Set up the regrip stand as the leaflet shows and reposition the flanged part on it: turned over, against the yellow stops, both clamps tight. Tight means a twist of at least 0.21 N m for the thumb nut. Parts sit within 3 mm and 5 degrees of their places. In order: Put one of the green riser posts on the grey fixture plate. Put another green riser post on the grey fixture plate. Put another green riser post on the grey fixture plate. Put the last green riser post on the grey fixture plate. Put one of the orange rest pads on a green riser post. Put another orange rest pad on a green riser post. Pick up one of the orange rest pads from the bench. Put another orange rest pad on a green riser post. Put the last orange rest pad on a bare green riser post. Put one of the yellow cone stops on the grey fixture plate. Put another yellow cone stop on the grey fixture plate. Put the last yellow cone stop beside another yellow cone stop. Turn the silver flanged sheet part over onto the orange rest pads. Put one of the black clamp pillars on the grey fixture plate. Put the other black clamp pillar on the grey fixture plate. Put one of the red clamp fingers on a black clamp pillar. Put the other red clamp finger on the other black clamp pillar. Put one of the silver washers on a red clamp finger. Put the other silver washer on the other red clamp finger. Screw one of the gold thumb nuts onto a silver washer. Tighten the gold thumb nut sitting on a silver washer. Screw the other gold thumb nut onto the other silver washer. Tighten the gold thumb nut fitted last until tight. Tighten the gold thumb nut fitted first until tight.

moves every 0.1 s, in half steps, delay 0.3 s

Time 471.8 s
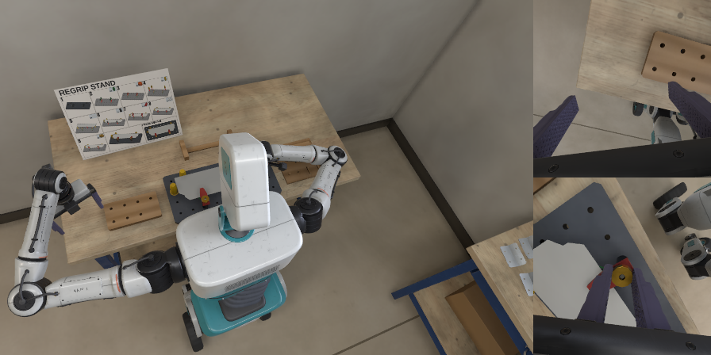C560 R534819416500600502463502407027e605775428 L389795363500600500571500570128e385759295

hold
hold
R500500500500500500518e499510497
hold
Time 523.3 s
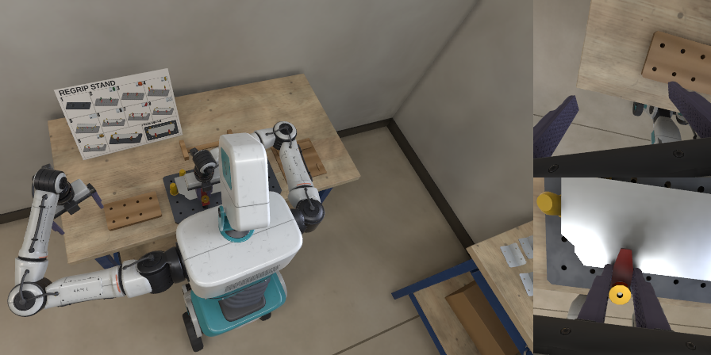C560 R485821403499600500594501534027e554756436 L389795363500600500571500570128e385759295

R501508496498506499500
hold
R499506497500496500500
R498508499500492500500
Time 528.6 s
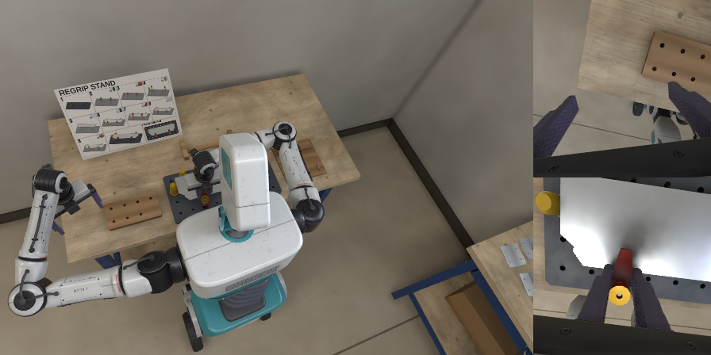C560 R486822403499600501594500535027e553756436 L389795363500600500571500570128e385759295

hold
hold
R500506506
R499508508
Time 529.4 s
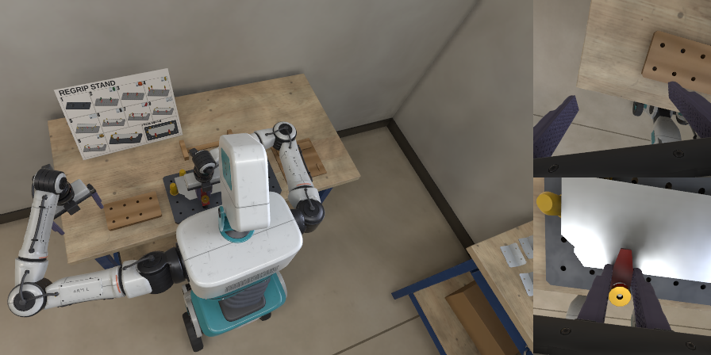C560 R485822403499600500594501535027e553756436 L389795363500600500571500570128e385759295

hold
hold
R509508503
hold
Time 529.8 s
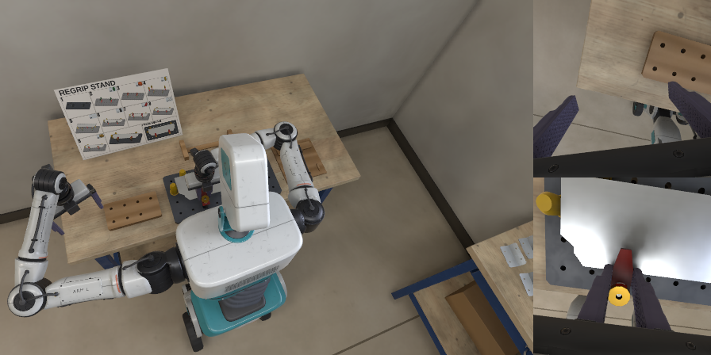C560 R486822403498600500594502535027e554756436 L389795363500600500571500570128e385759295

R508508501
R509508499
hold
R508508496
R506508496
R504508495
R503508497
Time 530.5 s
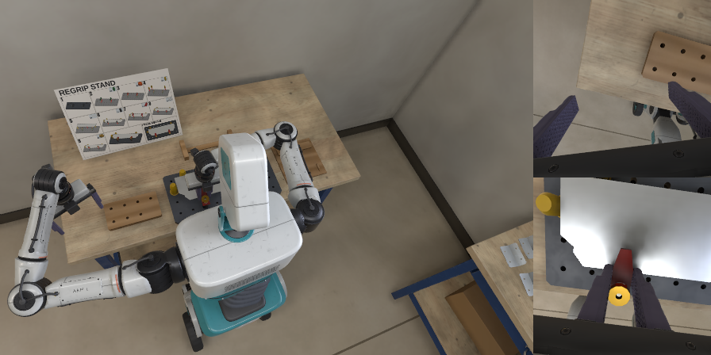C560 R486822403498600501594502535027e554756436 L389795363500600500571500570128e385759295

R501508498
hold
R502508501
hold
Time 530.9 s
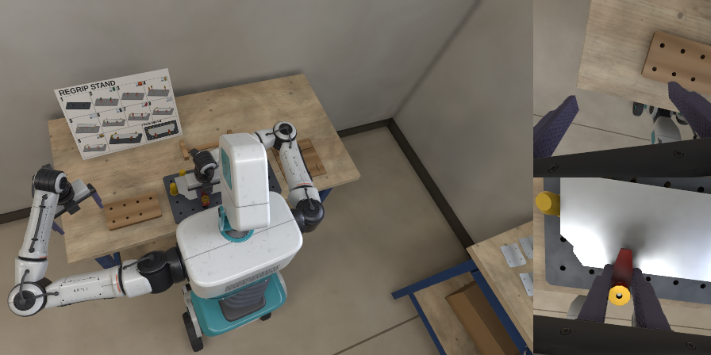C560 R486822403499600501594501535027e554756436 L389795363500600500571500570128e385759295

hold
R500500500
hold
hold
hold
R500500500500500500515
R500500500500500500513
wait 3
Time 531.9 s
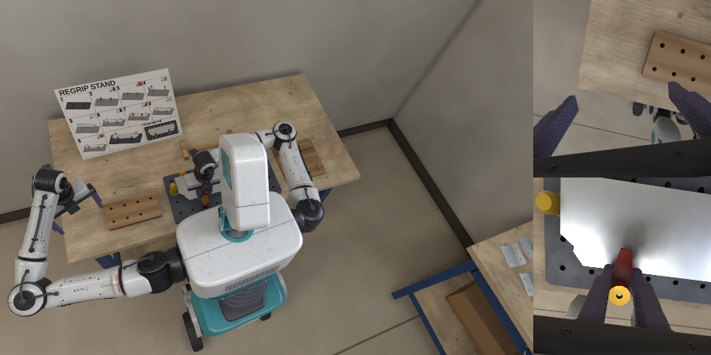C560 R486822403499600501594501535027e553756436 L389795363500600500571500570128e385759295

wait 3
R501498498498498499500
R501494496498496499500
R503490491500492500500
R507488485500488500500
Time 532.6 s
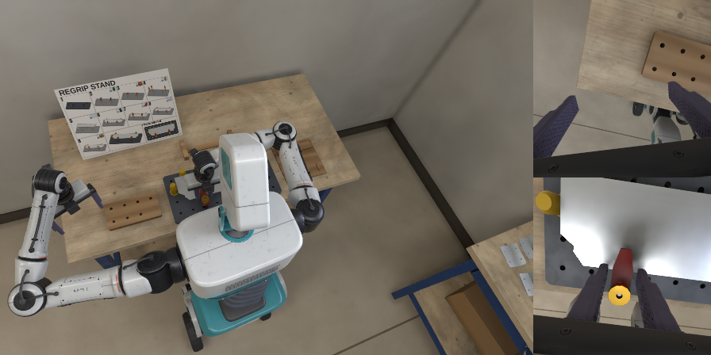C560 R486822403499600501594501535040e553756436 L389795363500600500571500570128e385759295

R508492482500484500500
R508496482500484500500
R505498485500486500500
R503498491498490499500
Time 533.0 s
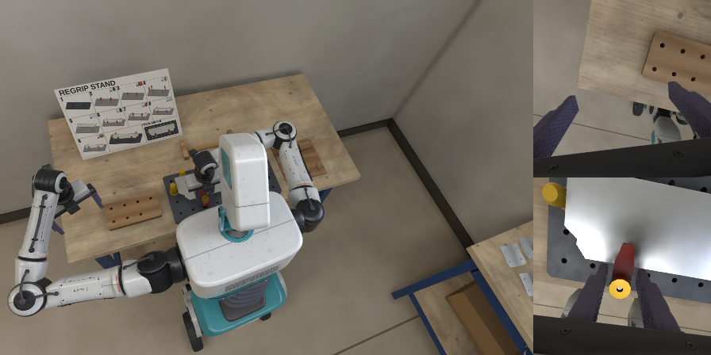C560 R486820401499600500591501541040e553755436 L389795363500600500571500570128e385759295

R501500496498494499500
hold
hold
hold
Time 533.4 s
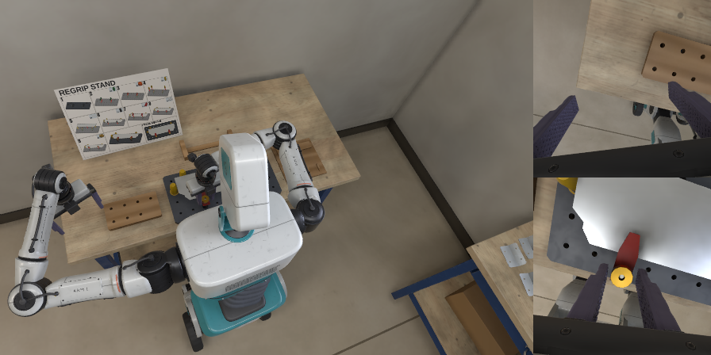C560 R488819398499600500587501550040e553755436 L389795363500600500571500570128e385759295

R499498502
R499494502
hold
hold
hold
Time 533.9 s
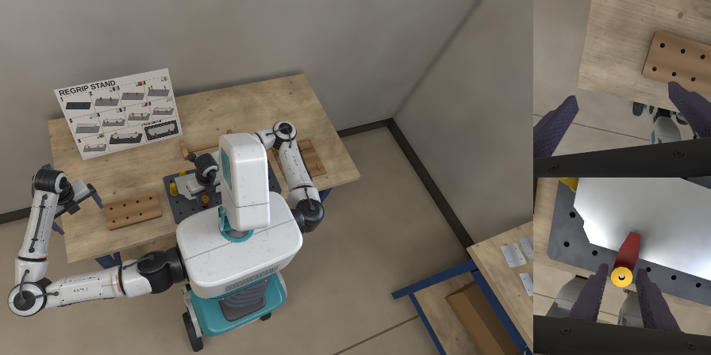C560 R488819398499600499586501551040e553755436 L389795363500600500571500570128e385759295

R500500500500500500495
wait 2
R500500500500500500495
hold
R500500500501500498495
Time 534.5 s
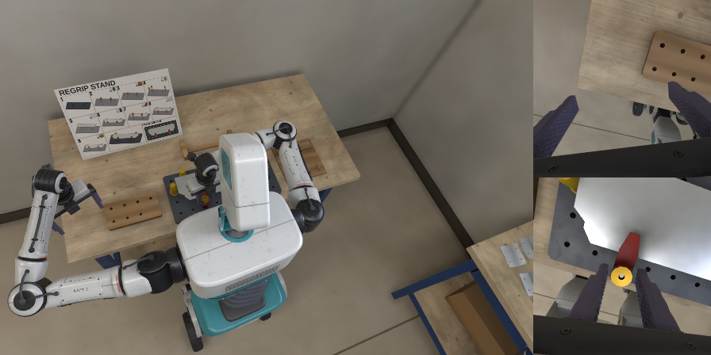C560 R488819398499600499586501551035e553755436 L389795363500600500571500570128e385759295

hold
hold
hold
R500500500502500501495
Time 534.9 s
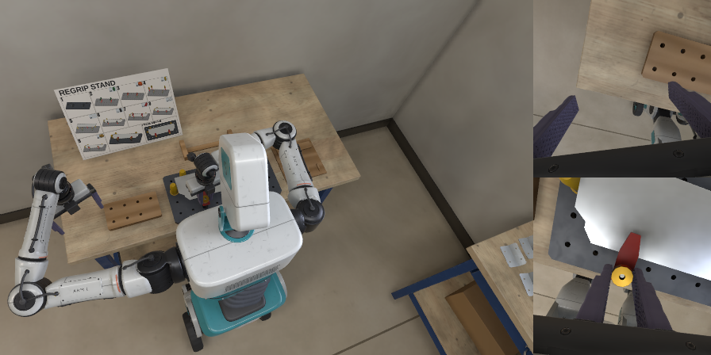C560 R487819398500600499586501551029e553755436 L389795363500600500571500570128e385759295

hold
R500500500500500500500
hold
hold
hold
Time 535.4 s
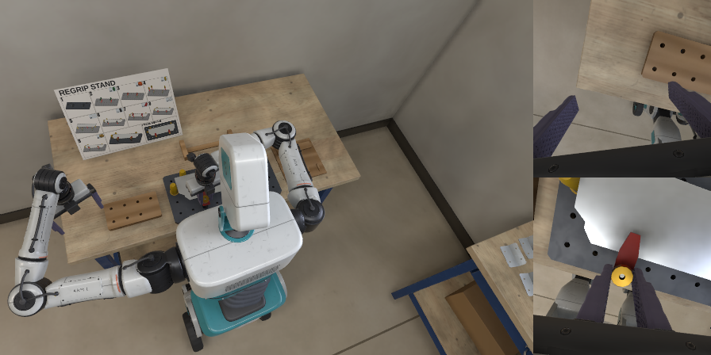C560 R487819398499600500586500550028e552754436 L389795363500600500571500570128e385759295

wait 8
R500500500500506500500
R500500500500520500500
R500500500500528500500
R500500500500530500505
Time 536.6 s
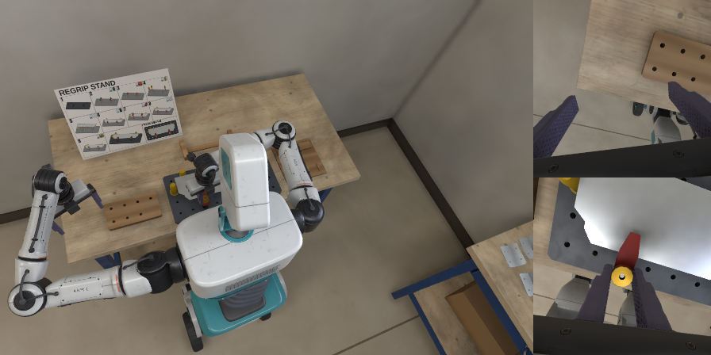C560 R487819398500600500586500550028e552754436 L389795363500600500571500570128e385759295

R500500500500530500505
R500500500500530500500
R500500500500530500500
R500500500500532500500
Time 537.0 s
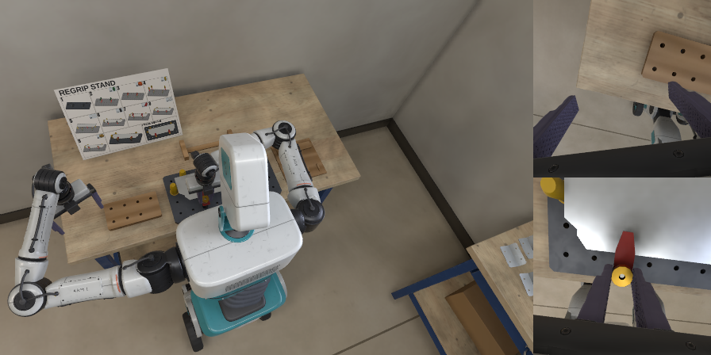C560 R487819398500600500595500531027e552754436 L389795363500600500571500570128e385759295

R500500500500532500500
R500500500500530500500
R500500500500530500500
R500500500500530500500
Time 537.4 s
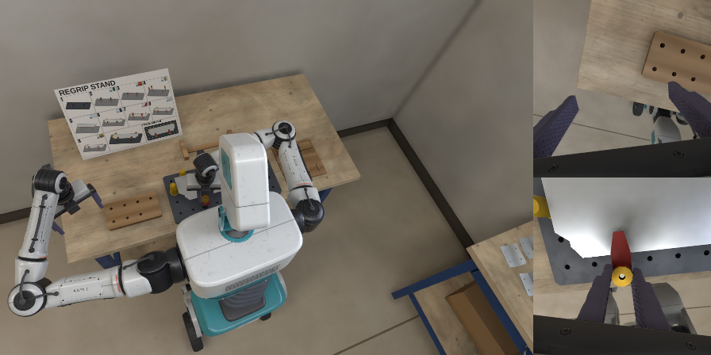C560 R487819398500600500599500511027e552754436 L389795363500600500571500570128e385759295

R500500500500530500500
R500500500500530500500
R500500500500530500500
R500500500500530500500
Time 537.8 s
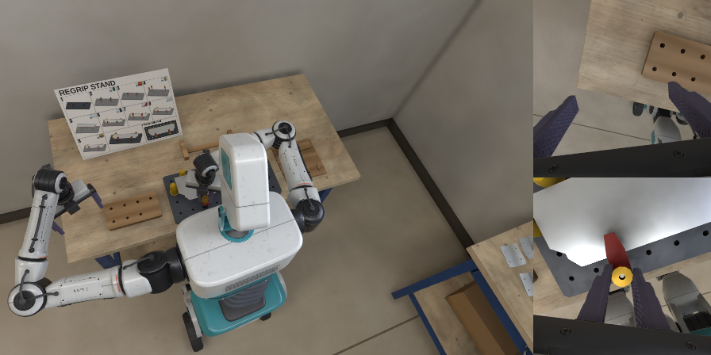C560 R487819398500600500599500485027e552754436 L389795363500600500571500570128e385759295

R500500500500530500500
R500500500500530500500
R500500500500524500500
hold
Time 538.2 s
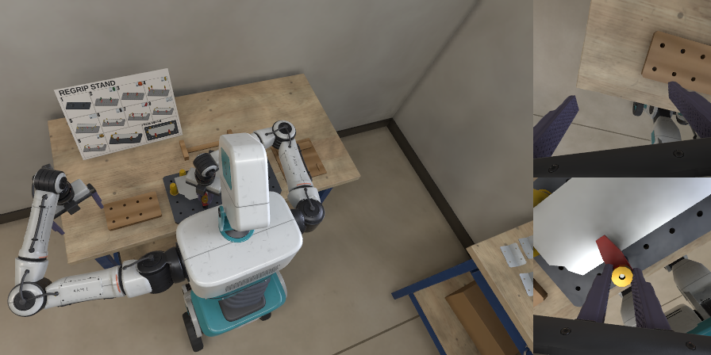C560 R487819398500600500593500463027e552754436 L389795363500600500571500570128e385759295

hold
hold
R500500500500518500500
R500500500500550500500
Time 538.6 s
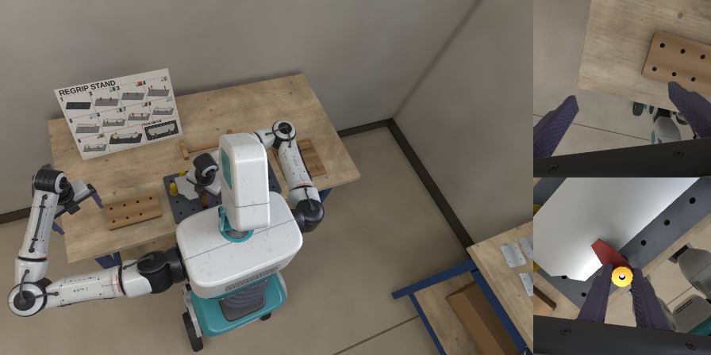C560 R487819398500600500587500451027e552754436 L389795363500600500571500570128e385759295

R500500500500572500500
R500500500499578502500
R500500500499578502500
R500500500500578500500
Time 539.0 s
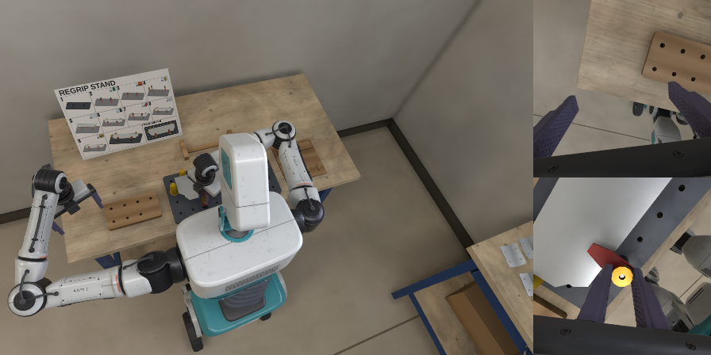C560 R487819398500600500572500431027e552754436 L389795363500600500571500570128e385759295

R500500500500580500500
R500500500500580500500
R500500500500578500500
R500500500500578500500
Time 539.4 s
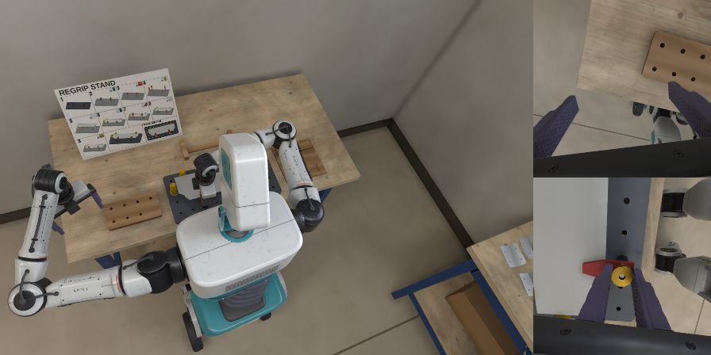C560 R487819398499600500521501402027e552754436 L389795363500600500571500570128e385759295

R500500500500580500500
R500500500500580500500
R500500500500578500500
R500500500500578500500
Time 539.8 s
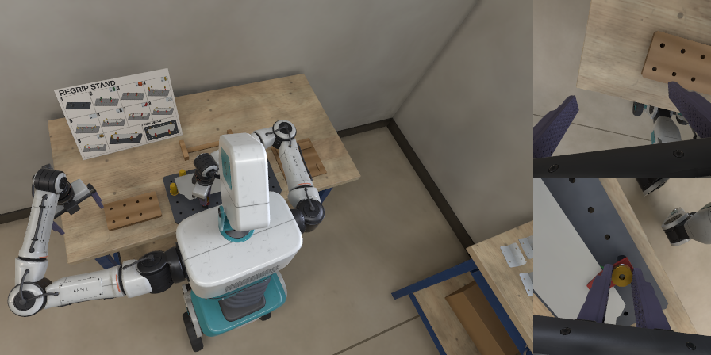C560 R487819398500600501470501405027e552754436 L389795363500600500571500570128e385759295

R500500500500580500500
R500500500500580500500
R500500500500578500500
R500500500500578500500
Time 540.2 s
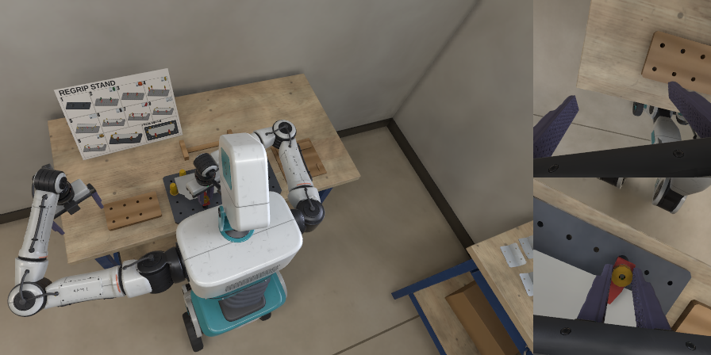C560 R487819398500600501417501445027e552753436 L389795363500600500571500570128e385759295

R500500500500580500500
R500500500500580500500
R500500500500578500500
R500500500500560500500
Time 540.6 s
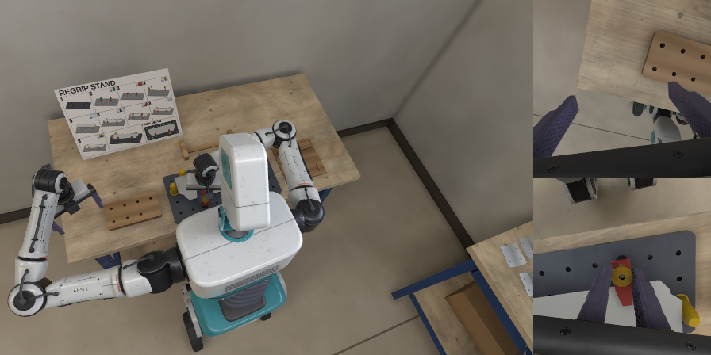C560 R488819398501600500400501501027e552753436 L389795363500600500571500570128e385759295

R500500500500530500500
hold
hold
R500500500500500500517
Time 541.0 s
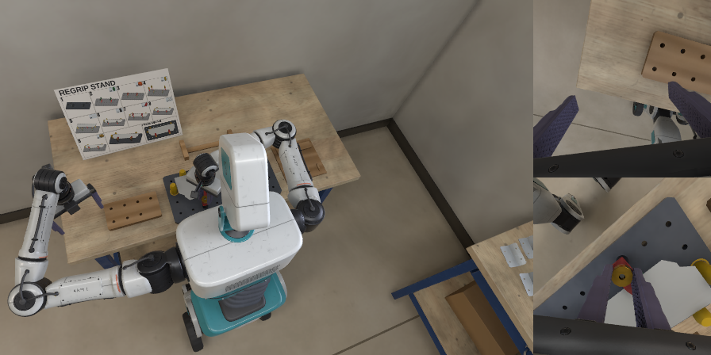C560 R488819398501600500412501548027e552753436 L389795363500600500571500570128e385759295

hold
hold
hold
hold
hold
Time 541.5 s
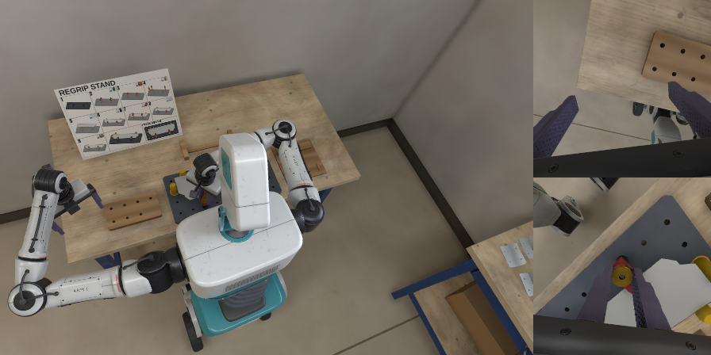C560 R488819398501600500413501550038e552753436 L389795363500600500571500570128e385759295

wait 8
R500500500500486500500
R500500500500462500500
R500500500500444500500
R500500500500438500500
R500500500500438500500
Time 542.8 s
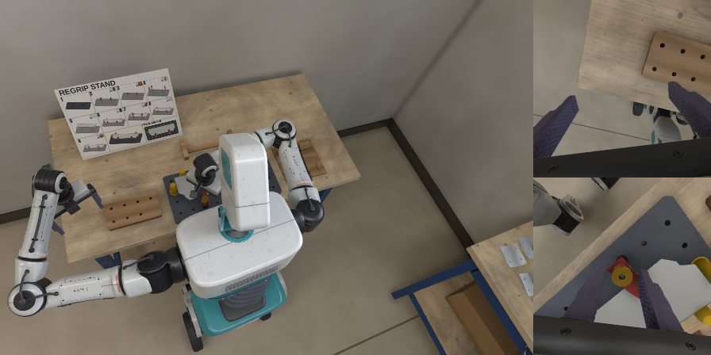C560 R488819398501600500411501546044e552753436 L389795363500600500571500570128e385759295

R500500500500440500500
R500500500500440500500
R500500500500438500500
R500500500500438500500
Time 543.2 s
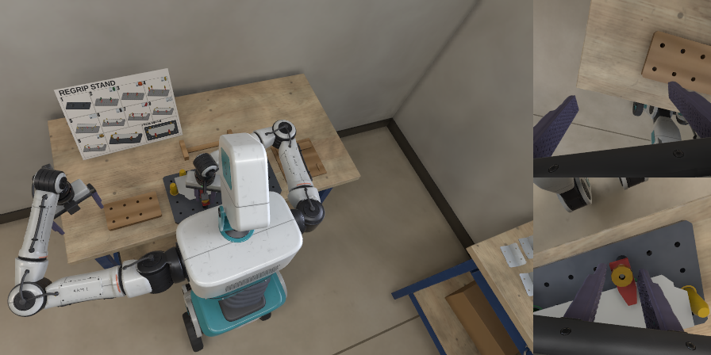C560 R488819398501600500400501509044e552753436 L389795363500600500571500570128e385759295

R500500500500440500500
R500500500500440500500
R500500500500438500500
R500500500500438500500
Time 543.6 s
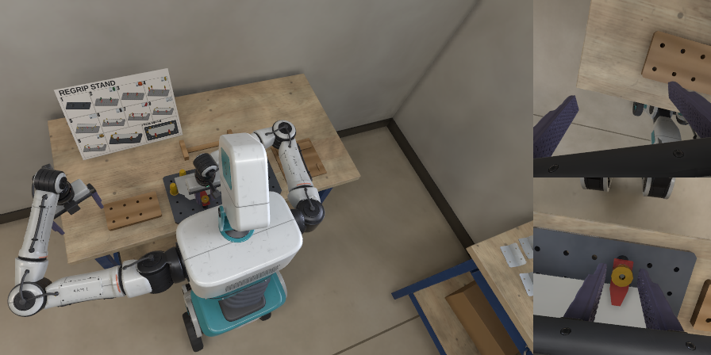C560 R487819398501600501409501458044e552754436 L389795363500600500571500570128e385759295

R500500500500440500500
R500500500500440500500
R498500499500440500500
R498500499500438500500
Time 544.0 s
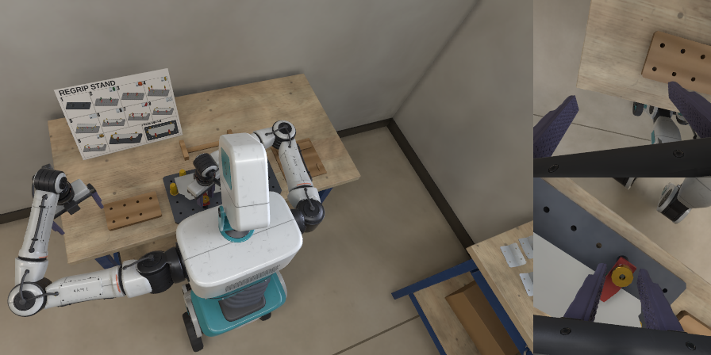C560 R487819398500600501433501426044e552754436 L389795363500600500571500570128e385759295

R500500500500438500500
R500500500500440500500
R500500500500440500500
R500500500500438500500
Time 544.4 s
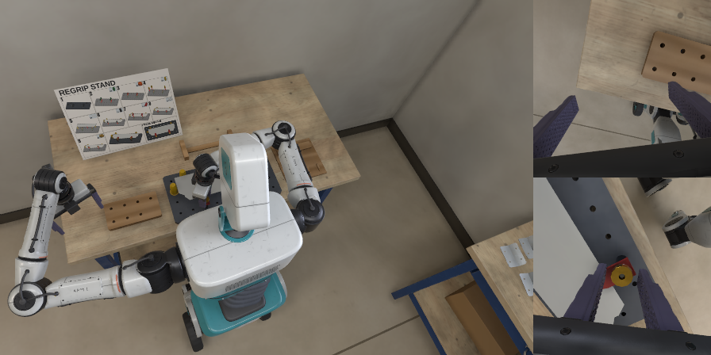C560 R487819398500600501479501402044e552755436 L389795363500600500571500570128e385759295

R500500500500438500500
R500500500500440500500
R500500500500440500500
R499500502500438500500
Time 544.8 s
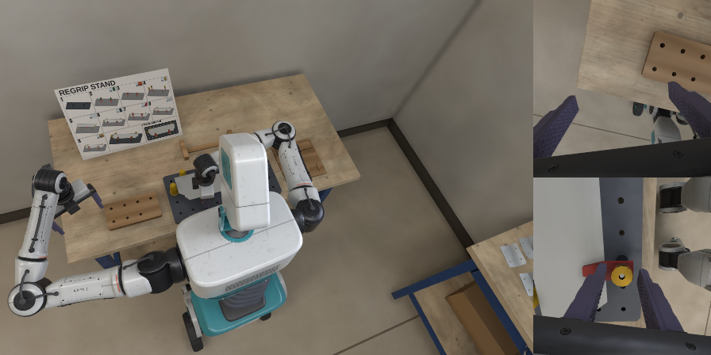C560 R487819398500600501525501403044e552755436 L389795363500600500571500570128e385759295

R499500502500438500500
R500500500500440500500
R500500500500454500500
R500500500500478500500
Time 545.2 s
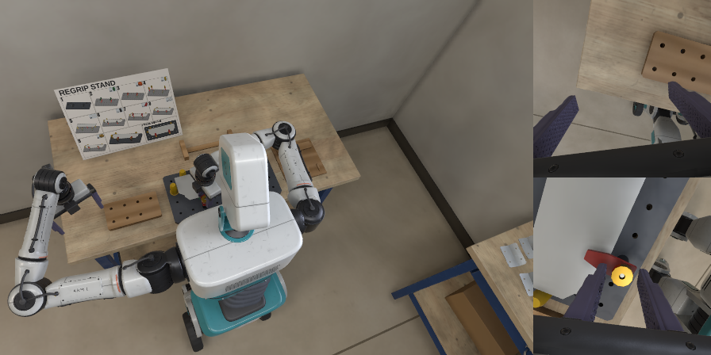C560 R487819398499600501566501425044e552755436 L389795363500600500571500570128e385759295

hold
hold
hold
hold
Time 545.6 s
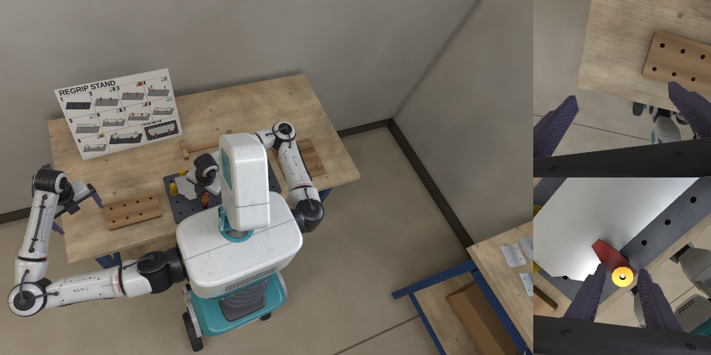C560 R487819398499600500587501450044e553755436 L389795363500600500571500570128e385759295

hold
hold
R500500500500500500495
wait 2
R502500501500500500495
hold
R500500500500500500495
hold
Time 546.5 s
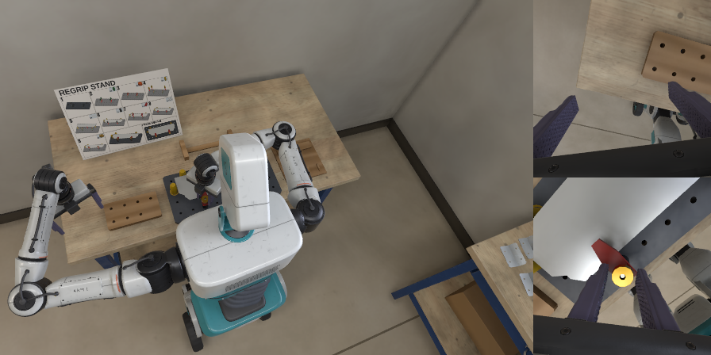C560 R487819398499600500587501450039e553755436 L389795363500600500571500570128e385759295

R500500500500500500495
R500500500
R500500500500500500495
hold
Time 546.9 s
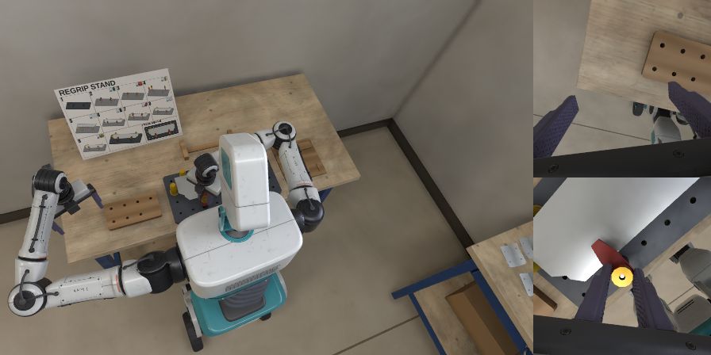C560 R487819398499600500587501450031e553755436 L389795363500600500571500570128e385759295

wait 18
R500500500500518500500
R500500500500550500500
R500500500500572500500
R500500500500578500500
R500500500500578500500
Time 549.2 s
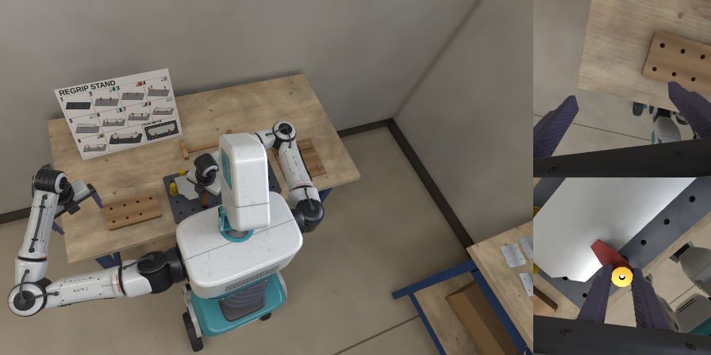C560 R487819398499600500584501446027e553755436 L389795363500600500571500570128e385759295

R500500500500578500500
R500500500500578500500
R500500500500580500500
R500500500500580500500
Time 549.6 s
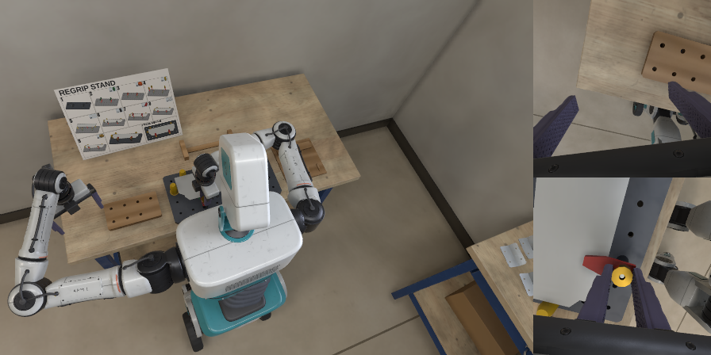C560 R487819398499600501542501409027e552755436 L389795363500600500571500570128e385759295

R500500500499578502500
R500500500499578502500
R500500500500580500500
R500500500500580500500
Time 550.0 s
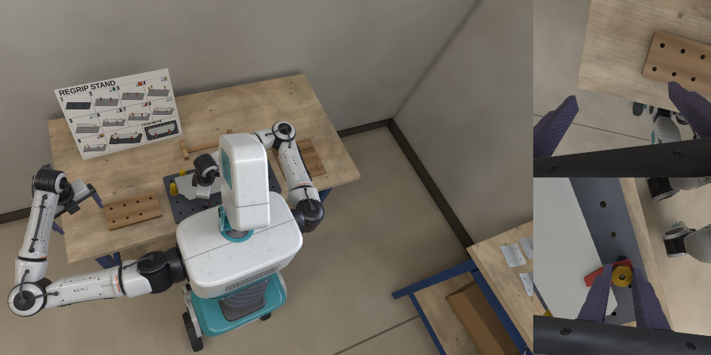C560 R487819398500600501483501401027e552755436 L389795363500600500571500570128e385759295

R500500500500578500500
R500500500500578500500
R500500500500580500500
R500500500500580500500
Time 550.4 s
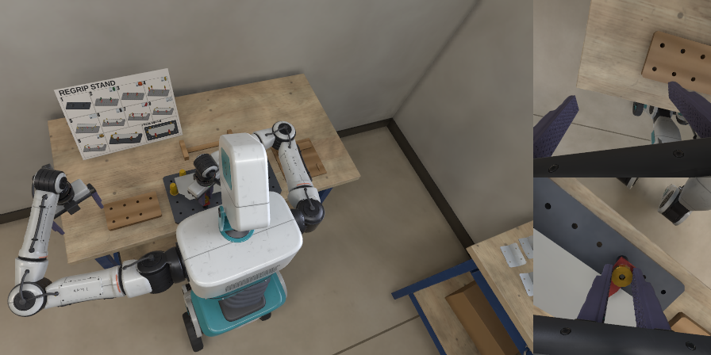C560 R487819398500600501431501428027e552755436 L389795363500600500571500570128e385759295

R500500500500578500500
R500500500500578500500
R500500500500580500500
R500500500500580500500
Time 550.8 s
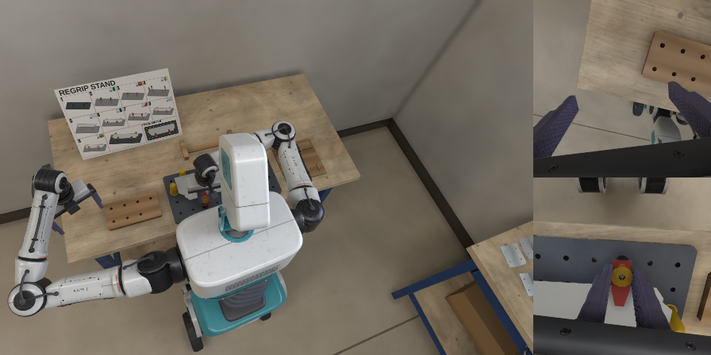C560 R488819398501600501402501479027e552755436 L389795363500600500571500570128e385759295

R500500500500560500500
R500500500500528500500
hold
hold
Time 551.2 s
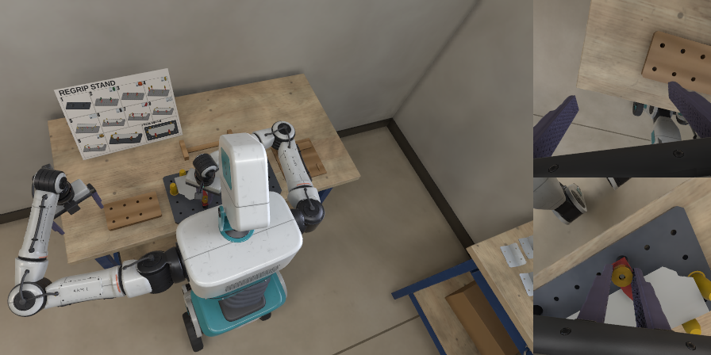C560 R488819398501600500408501538027e552755436 L389795363500600500571500570128e385759295

R500500500500500500517
hold
hold
hold
hold
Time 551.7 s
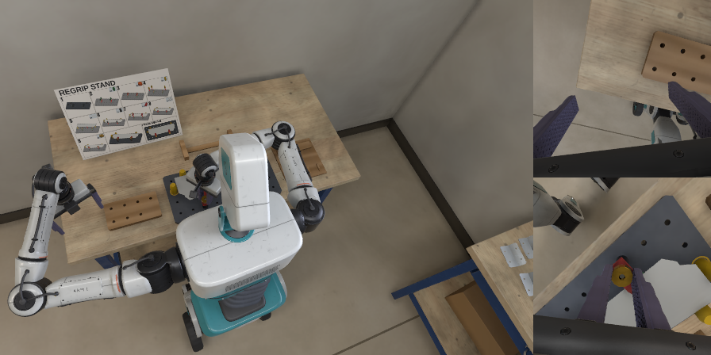C560 R488819398501600500413501549027e552755436 L389795363500600500571500570128e385759295

hold
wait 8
R500500500500486500500
R500500500500462500500
R500500500500444500500
